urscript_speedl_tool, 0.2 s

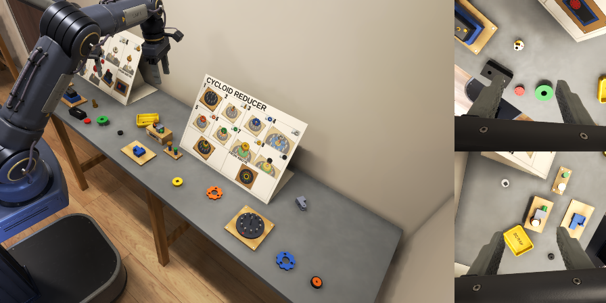R -186 532 910, 11 99 -3, -24 0 -97, 62. L -503 631 1063, 0 100 0, 100 0 -3, 62. Base. Camera 809, 5 70 72, 100 -8 0

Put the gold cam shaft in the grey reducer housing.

speedl(in_tool([0.009, -0.126, 0.124, -0.10, 0.15, 0.68]), a=5) # right
rq_move(111) # right
speedl(in_tool([0.024, -0.041, 0.055, 0.00, -0.01, -0.50]), a=5) # left
rq_move(111) # left
set_base([0.000, 0.000, 0.00])
